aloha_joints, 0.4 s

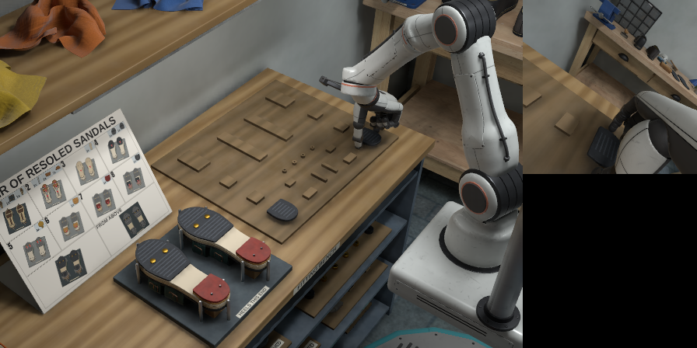R joints 19 24 119 -71 48 106, 514 -284 853, 0 1 -100, -2 -100 -1, 48, tips 21 19 177, 21 114 178, 9 62 106, -14 57 94, -30 55 84. Torso joints 516. Base. Camera -233 1222 2130, 45 -60 -66, -79 -61 2
[0.338, 0.411, 2.069, -1.239, 0.842, 1.851, 0.35, 0.021, 0.019, 0.177, 0.021, 0.114, 0.178, 0.009, 0.062, 0.106, -0.014, 0.057, 0.094, -0.030, 0.055, 0.084, 0.516, 0.000, 0.000, 0.000]

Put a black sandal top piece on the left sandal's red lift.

[0.337, 0.412, 2.069, -1.242, 0.841, 1.857, 0.32, 0.021, 0.023, 0.177, 0.021, 0.110, 0.178, 0.009, 0.062, 0.105, -0.014, 0.057, 0.093, -0.031, 0.056, 0.084, 0.516, 0.000, 0.000, 0.000]
